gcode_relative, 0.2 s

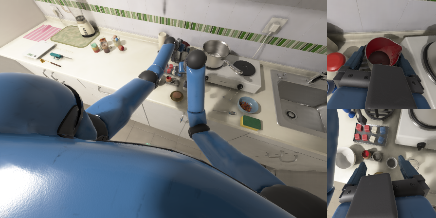R 596 68 158, 53 20 -82, 34 -94 0, 94. L 905 152 99, 80 -23 -55, -28 -96 -1, 94. Camera 90 21 632, 43 15 -89, 33 -94 0

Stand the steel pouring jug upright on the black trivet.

T2 G91 G1 X-5.0 Y1.4 Z3.6
